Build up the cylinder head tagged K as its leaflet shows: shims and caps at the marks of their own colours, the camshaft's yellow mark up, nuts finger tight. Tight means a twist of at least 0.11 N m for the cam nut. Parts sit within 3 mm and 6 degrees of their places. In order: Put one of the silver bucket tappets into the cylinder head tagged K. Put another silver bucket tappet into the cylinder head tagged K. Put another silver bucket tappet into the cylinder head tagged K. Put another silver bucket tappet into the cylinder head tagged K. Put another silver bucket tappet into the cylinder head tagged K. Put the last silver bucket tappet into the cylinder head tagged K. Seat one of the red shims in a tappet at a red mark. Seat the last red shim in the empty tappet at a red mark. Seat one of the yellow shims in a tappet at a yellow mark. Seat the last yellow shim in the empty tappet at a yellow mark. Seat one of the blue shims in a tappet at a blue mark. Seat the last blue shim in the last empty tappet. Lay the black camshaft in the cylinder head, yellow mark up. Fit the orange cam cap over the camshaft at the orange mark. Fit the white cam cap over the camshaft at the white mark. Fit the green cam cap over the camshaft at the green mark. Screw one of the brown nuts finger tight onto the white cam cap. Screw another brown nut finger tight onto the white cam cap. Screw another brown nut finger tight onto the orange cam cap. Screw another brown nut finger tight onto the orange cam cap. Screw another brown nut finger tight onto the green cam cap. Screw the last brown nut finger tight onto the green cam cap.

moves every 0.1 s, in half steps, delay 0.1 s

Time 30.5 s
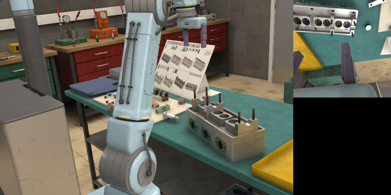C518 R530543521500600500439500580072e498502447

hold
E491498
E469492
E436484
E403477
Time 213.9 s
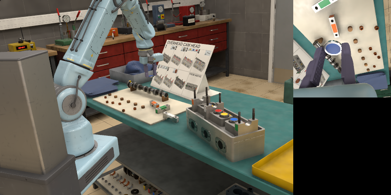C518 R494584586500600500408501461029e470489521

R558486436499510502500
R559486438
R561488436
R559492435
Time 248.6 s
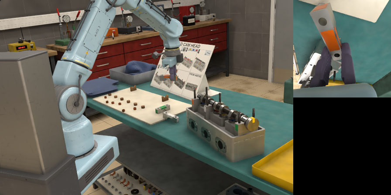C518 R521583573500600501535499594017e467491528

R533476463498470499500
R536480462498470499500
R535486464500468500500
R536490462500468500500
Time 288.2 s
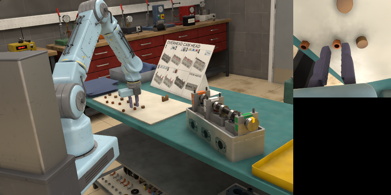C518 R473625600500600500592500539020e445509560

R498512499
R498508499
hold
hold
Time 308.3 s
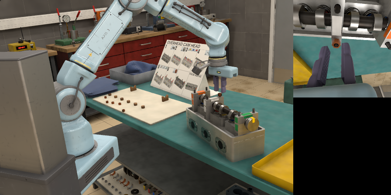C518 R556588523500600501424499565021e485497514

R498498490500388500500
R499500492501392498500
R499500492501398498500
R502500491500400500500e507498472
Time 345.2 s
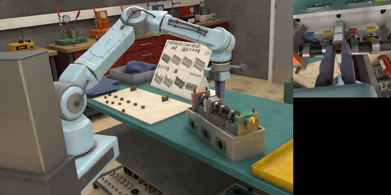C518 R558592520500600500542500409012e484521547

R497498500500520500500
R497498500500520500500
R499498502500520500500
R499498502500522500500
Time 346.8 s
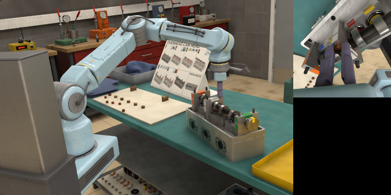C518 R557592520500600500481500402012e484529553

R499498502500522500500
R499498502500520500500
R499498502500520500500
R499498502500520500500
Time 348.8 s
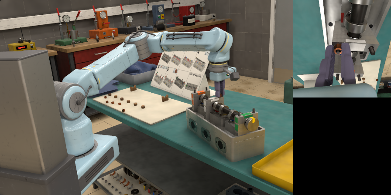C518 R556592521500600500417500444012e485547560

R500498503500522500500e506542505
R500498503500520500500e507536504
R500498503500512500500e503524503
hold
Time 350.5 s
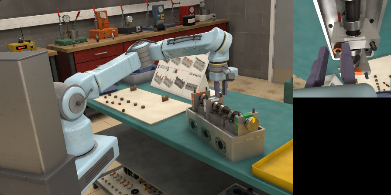C518 R556592521499600500410500456023e486554560

R494496495498484499500e499516504
R497498495498468499500
R502500494500448500500
R505500494500428500500
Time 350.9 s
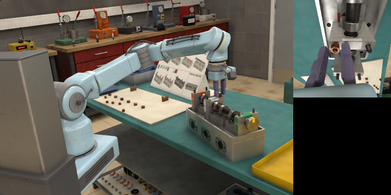C518 R555592520500600499423500436023e486554561

R508500494500410500500e496440486
R509498495500396500500
R510498498500390500500
R511500499500388500500
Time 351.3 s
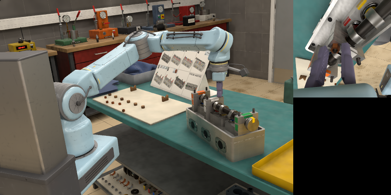C518 R557592519501600500487500401023e485541557

R512500502500386500500
R510498503500388500500e500450474
R509498505498388499500
R506500508497390500500
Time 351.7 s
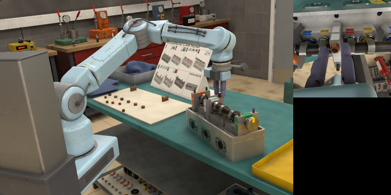C518 R559592519501600500566499425023e485529552

R505498509499386502500
R504498511500386500500
R501500511500388500500
R500500510499390502500e500464469
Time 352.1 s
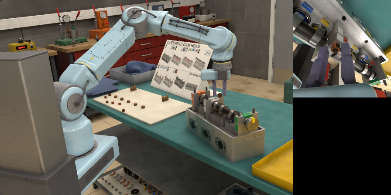C518 R560592522501600500600499500023e484518544

R500498510499388502500e500466469
R497498510500386500500
R492500509500388500500
R489500507499388502500
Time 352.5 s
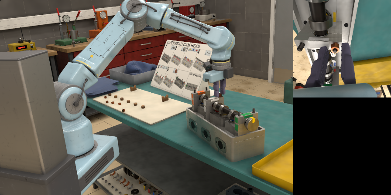C518 R559592524501600500566499575023e485510536

R491500505499388502500
R490500502500388500500
R489500501500390500500
R488498498498388499500e498474462
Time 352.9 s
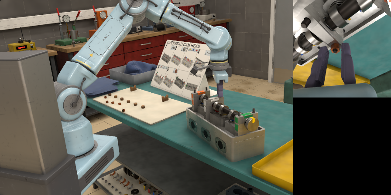C518 R557592524500600500488500599023e485503527

R488498495498388499500e499478463
R489500494500388500500e503480459
R494500492500386500500
R495500491500388500500
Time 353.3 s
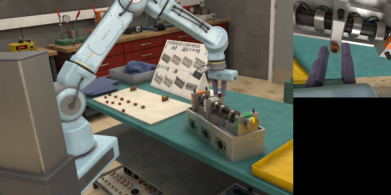C518 R555592523501600500417500556023e485499518

R496500489500398500500
R498500490500408500500
R501500493500420500500
R502500494500434500500
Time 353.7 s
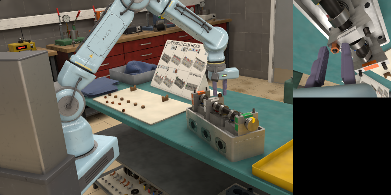C518 R555592521500600500401500489023e487496509

R504500495500448500500
R503502497500462500500
R503502500500476500500
R503502500500484500500
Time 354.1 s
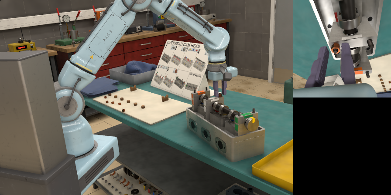C518 R555592521500600500409500459023e488496506

R504502501
hold
R503500503500500500500
R502500501
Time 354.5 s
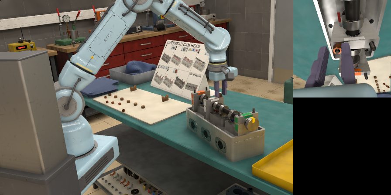C518 R556592521501600500410500456023e489497506

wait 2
R500502500500500500492
R500502500500500500477
R500502500
hold
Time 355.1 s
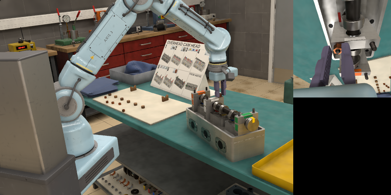C518 R556592521500600500410500456013e489497506

hold
hold
hold
R500502500500506500500
R500502500500512500500
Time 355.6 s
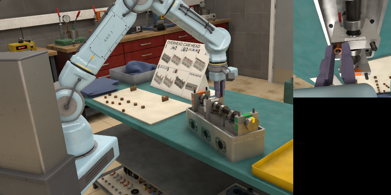C518 R556592521501600500410500456012e489497506

R500502500500520500500
R499502502500526500500
R499502502500528500500
R499502502500528500500
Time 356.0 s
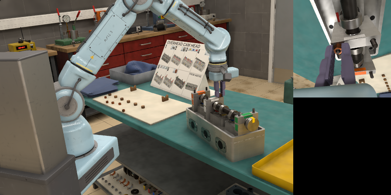C518 R556592521501600500404500471012e488497508

R499502502500528500500
R499502502500528500500
R499502502500528500500
R499502502500528500500e496502517
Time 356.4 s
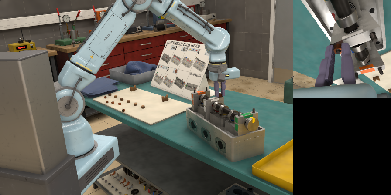C518 R556592521501600500400501492012e488498510

R499502502500526500500
R499502502500528500500
R499502502500528500500
R499502502500528500500
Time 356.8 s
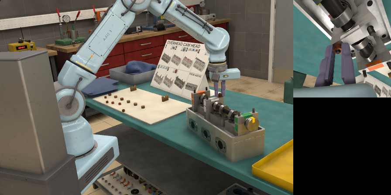C518 R556592522501600500401501513012e487498513

R499502502500528500500
R499502502500526500500
R500502500500526500500
R500502500500528500500
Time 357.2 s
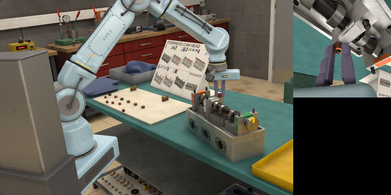C518 R556592522501600500405501532012e487498515

R500502500500528500500
R500500503502528501500
R500500503502528501500
R500502500500528500500
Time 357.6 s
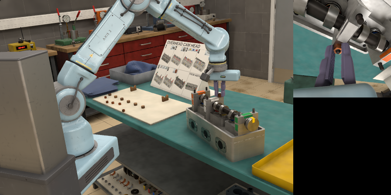C518 R556592522500600500414500552012e486499517

R500502500500528500500
R500502500500528500500
R502502501500528500500
R502502501500528500500
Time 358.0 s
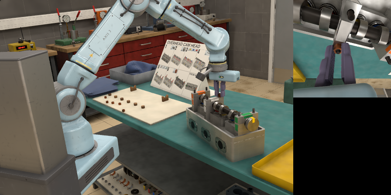C518 R557592523501600500427500569012e486500519

R502502501500526500500
R502502501500526500500
R502502501500528500500
R502502501500528500500
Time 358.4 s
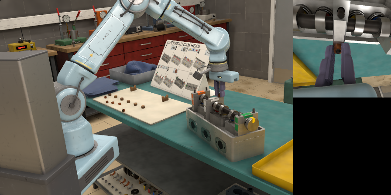C518 R557592523500600500443500582012e486501521

R502502501500528500500
R502502501500528500500
R502502501500526500500e497508516
R502502501500528500500e496508517
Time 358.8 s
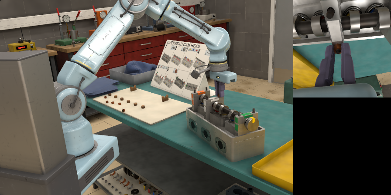C518 R557592523500600500461500592012e485502524

R500502500500528500500
R500502500500526500500
R500502500500528500500
R500502500500528500500
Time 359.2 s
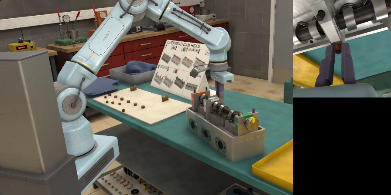C518 R557592523500600500481500598012e485503526

R500502500500528500500
R500502500500526500500
R500502500500528500500
R500502500500528500500
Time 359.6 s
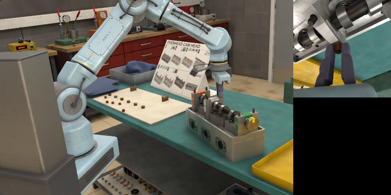C518 R558592523501600500502500600012e485505529

R500502500500528500500
R500500500500528500500
R500500500500528500500
R500500500500528500500
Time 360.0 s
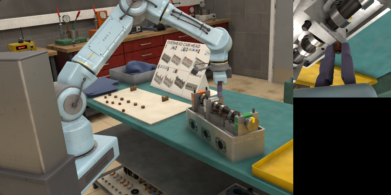C518 R558592523500600500523500597012e485506531

R500500500500528500500
R500500500500528500500
R500500500500526500500
R501500498500528500500
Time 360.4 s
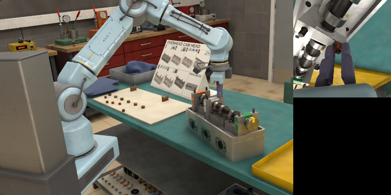C518 R558592523500600500543500590012e484508533

R501500498500528500500
R501500498501528498500
R501500498501528498500e497512516
R500502500500526500500
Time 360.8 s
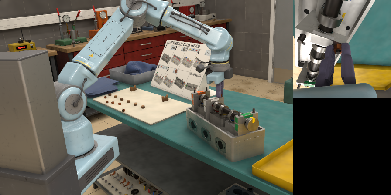C518 R558592523501600500561500580012e484510536

R501502498500526500500
R501502498500528500500
R501500498500528500500
R501500498500526500500
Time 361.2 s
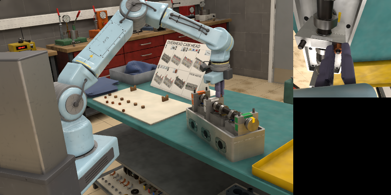C518 R559592523501600500576500565012e484512538

R501500498500528500500
R501500498500528500500
R501500498500528500500
R501500498500528500500
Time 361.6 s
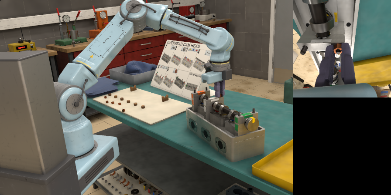C518 R559592522501600500587500549012e484514540

R501500498500528500500
R501500498500526500500
R501500498500528500500
R501500498500528500500
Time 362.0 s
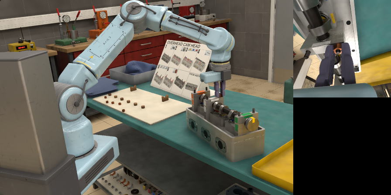C518 R559592522501600499596500530012e484516542

R500500500500520500500
R500500500501512498500
R500500500500498500500
hold
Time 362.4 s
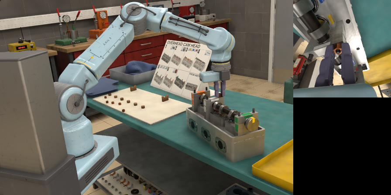C518 R559592522501600500598499517012e484516543

hold
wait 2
R500500500500500500500
R500500500500502500500
R500500500500504500500
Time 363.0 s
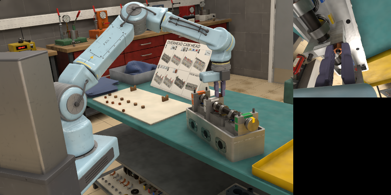C518 R559592522500600499598500520012e484516543

R500500500500506500500
hold
hold
hold
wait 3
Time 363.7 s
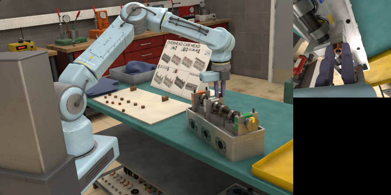C518 R559592522500600499599500517012e484517543

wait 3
R500500500500504500500
R500500500500506500500
R500500500500508500500
R500500500500508500500
hold
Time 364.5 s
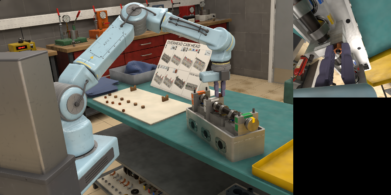C518 R559592522500600499599500513012e484517543

hold
hold
R500500500500502500514
R500500500500502500508
hold
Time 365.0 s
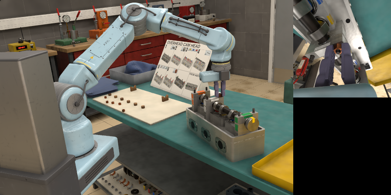C518 R559592522500600499599500512017e484517543

hold
R501498498
R504498501
R504498501
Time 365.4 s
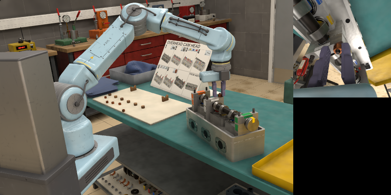C518 R559592522500600499599500511020e484517543

hold
hold
R500486500
R500472500500498500500
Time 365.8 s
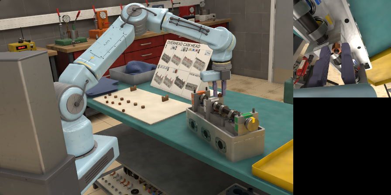C518 R560592522500600499599500511020e484517543

R497460503500492500500
R492458509500484500500
R479460522501474498500
R466470532502468501500
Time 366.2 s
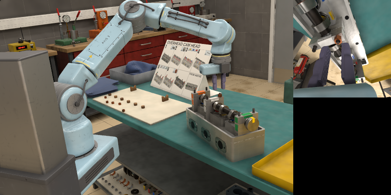C518 R558583523501600499598500520020e480511541

R455486538502464501500
R447498542500462500500
R443504544500460500500
R443504544500460500500
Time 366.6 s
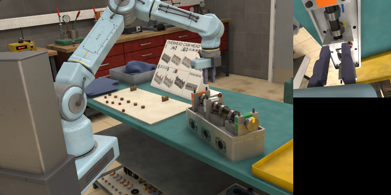C518 R548581532500600500589499546020e470503542

R444504542500462500500e450478510
R442502545500462500500
R443502544499462502500
R443504541499462502500
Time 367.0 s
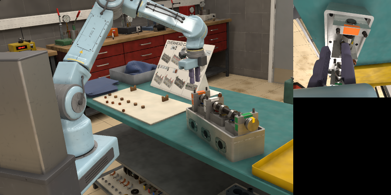C518 R536582541500600501571499570020e459498543

R443506544500462500500
R442506545500460500500
R443506544500460500500
R444508542500462500500
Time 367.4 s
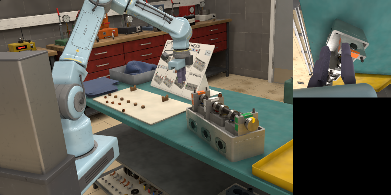C518 R523583551500600500547500588020e450494542

R443510541500462500500
R442512543500462500500
R442514543500462500500
R439516543500460500500
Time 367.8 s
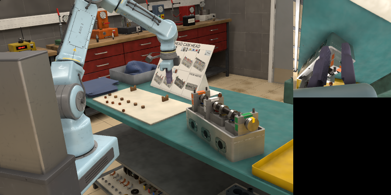C518 R511585560500600500520500598020e443491541

R437518542500462500500
R436522543500462500500
R436524543500460500500e468502510
R436524543500460500500e470504511
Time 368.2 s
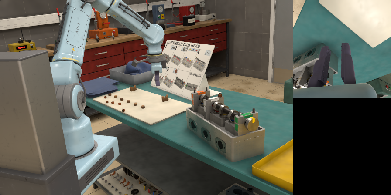C518 R497590569500600501491500600020e437490542

R436526543500462500500
R437528542500462500500
R438528540500462500500
R437528539500462500500
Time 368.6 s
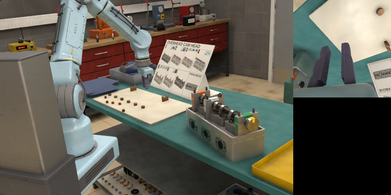C518 R485595577500600500466500594020e433491543

R436528540500462500500
R437526539500462500500
R436528540500460500500
R440532538500462500500
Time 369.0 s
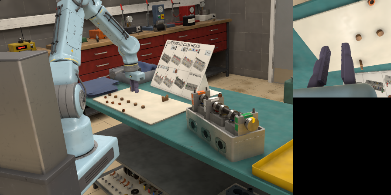C518 R470601587500600500437500578020e427493547

R447542536500462500500
R456552534500464500500
R469558529500470500500
R477558525500476500500
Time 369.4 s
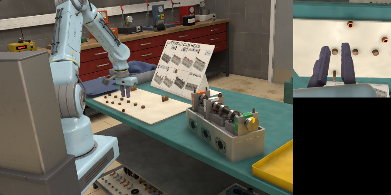C518 R459611595500600500418500557020e426499554

R486546517502482501500
R492530509502488501500
R497516503
hold
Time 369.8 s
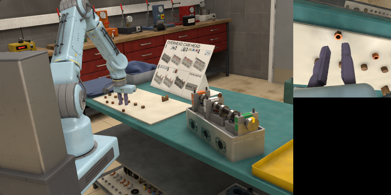C518 R456620598500600500412500547020e428504558

hold
R500500500
hold
R500502500
R498506499
R498512499498498499500
